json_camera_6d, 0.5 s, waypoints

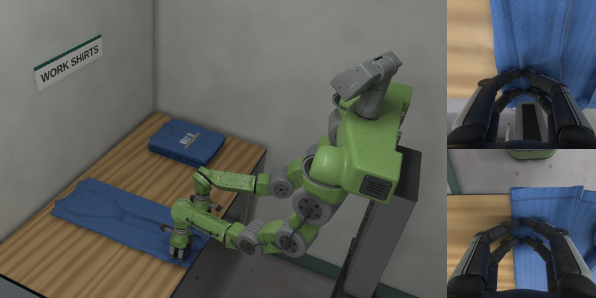R -100 315 1882, -9 80 59, -40 52 -76, 6, tips 18 -11 147, 18 11 147, -18 11 146, -18 -11 146. L -170 420 1729, -9 79 60, 40 -52 75, 0, tips 18 10 147, 18 -7 146, -18 -5 145, -18 16 146. Base. Camera 2195, 9 -80 -59
{"right": {"position": [-0.100, 0.315, 1.882], "rotation": [0.913, 0.305, -0.270, -0.397, 0.518, -0.758], "gripper": 0.006, "thumb": [0.018, -0.011, 0.147], "index": [0.018, 0.011, 0.147], "middle": [-0.018, 0.011, 0.146], "ring": [-0.018, -0.011, 0.146]}, "left": {"position": [-0.170, 0.420, 1.729], "rotation": [-0.913, -0.309, 0.265, 0.396, -0.524, 0.754], "gripper": 0.000, "thumb": [0.018, 0.010, 0.147], "index": [0.018, -0.007, 0.146], "middle": [-0.018, -0.005, 0.145], "ring": [-0.018, 0.016, 0.146]}, "base": [0.000, 0.000, 0.000]}

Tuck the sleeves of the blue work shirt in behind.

{"right": {"position": [-0.100, 0.316, 1.883], "rotation": [0.913, 0.304, -0.270, -0.397, 0.519, -0.757], "gripper": 0.007, "thumb": [0.018, -0.011, 0.146], "index": [0.018, 0.012, 0.147], "middle": [-0.018, 0.011, 0.147], "ring": [-0.018, -0.011, 0.147]}, "left": {"position": [-0.178, 0.432, 1.715], "rotation": [-0.914, -0.306, 0.266, 0.395, -0.522, 0.756], "gripper": 0.000, "thumb": [0.018, 0.009, 0.146], "index": [0.018, -0.006, 0.146], "middle": [-0.018, -0.006, 0.146], "ring": [-0.018, 0.017, 0.146]}, "base": [0.000, 0.000, 0.000]}
